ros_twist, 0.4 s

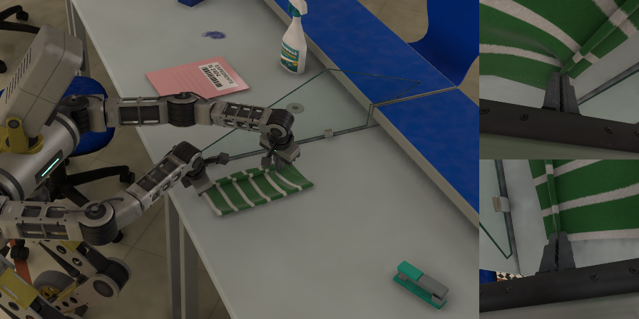R 433 236 25, 0 48 -88, 76 -58 -31, 2. L 592 420 23, -6 32 -95, -94 30 16, 2. Camera 1048 -1122 1346, -27 72 -63, 92 38 4

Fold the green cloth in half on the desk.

right_twist: {linear: {x: -0.001, y: 0.001, z: -0.003}, angular: {x: 0.00, y: 0.00, z: 0.00}}
right_gripper: {position: 0.003}
left_twist: {linear: {x: 0.000, y: 0.001, z: -0.002}, angular: {x: 0.00, y: 0.00, z: 0.00}}
left_gripper: {position: 0.003}
